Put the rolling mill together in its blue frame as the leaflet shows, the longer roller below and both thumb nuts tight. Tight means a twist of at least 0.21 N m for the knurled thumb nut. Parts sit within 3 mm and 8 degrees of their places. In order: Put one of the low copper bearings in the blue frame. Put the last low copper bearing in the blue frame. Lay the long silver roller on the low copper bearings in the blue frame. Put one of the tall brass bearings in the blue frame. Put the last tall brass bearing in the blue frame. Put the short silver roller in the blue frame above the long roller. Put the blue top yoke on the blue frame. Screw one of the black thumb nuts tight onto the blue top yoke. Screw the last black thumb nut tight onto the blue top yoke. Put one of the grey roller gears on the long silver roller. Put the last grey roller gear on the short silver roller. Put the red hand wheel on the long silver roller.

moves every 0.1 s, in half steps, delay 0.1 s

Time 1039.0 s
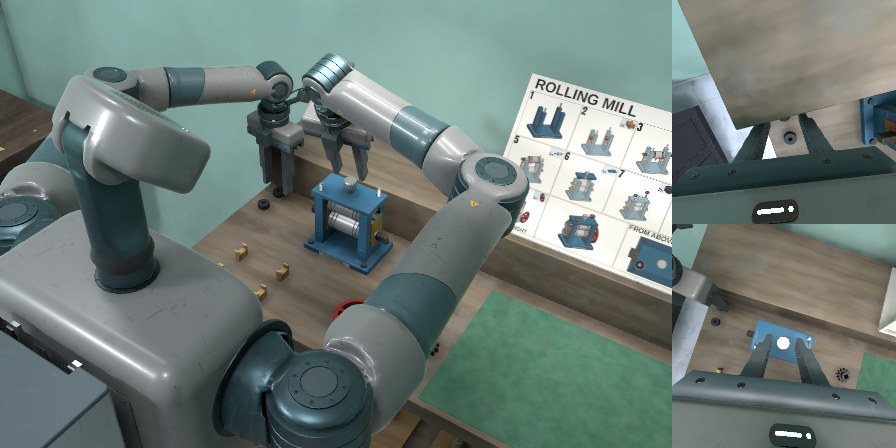C540 R515703533517593534590500457043e558652446 L475744577500600500576500435052e403661530

L500494496
hold
hold
L500520494
L500540494500500502500
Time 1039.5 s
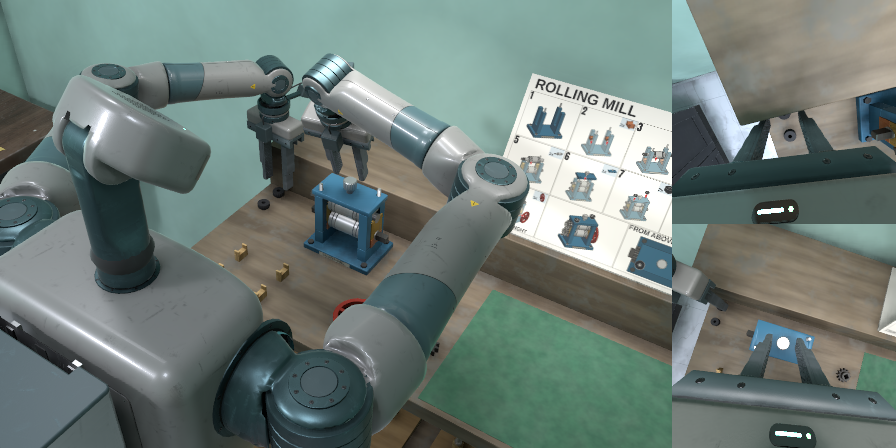C540 R515703533517593534590500457043e558652446 L475742578500600500576500435052e403660530

L500550494
L500544496
L500528494
hold
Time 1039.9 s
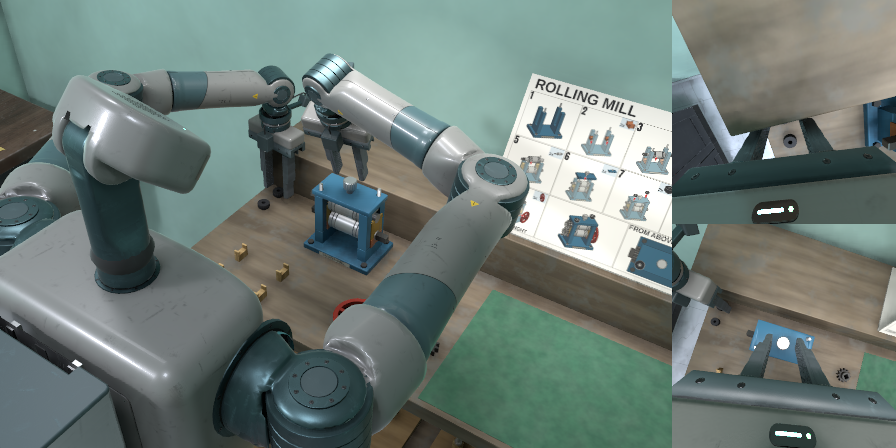C540 R515704533517593534590500457043e558652446 L475749577499600500576500435052e404664530

hold
hold
L500478498
L500460498
